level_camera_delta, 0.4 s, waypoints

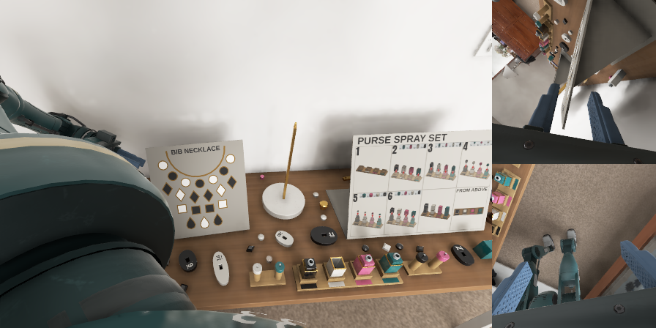R 410 212 10, 0 100 0, 74 0 -67, 110. L -291 421 471, 89 44 -13, -12 51 85, 36. Base. Head 42 42. Camera 625, 0 67 74, 100 0 0

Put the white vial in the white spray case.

R500500500 L542518494503499501500 B500500500 E500500
